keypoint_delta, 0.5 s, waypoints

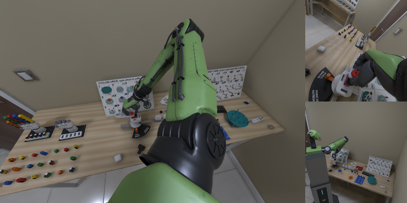R -138 566 376, 3 100 -1, -99 3 -14, 31, tips 16 24 124, 24 70 126, 6 70 125, -10 41 65. Base. Head -58 50. Camera 757, 0 77 64, 100 0 0

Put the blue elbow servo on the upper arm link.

R498489518502497466502496465t500500500i500500500m500500500r500500501 B500500500
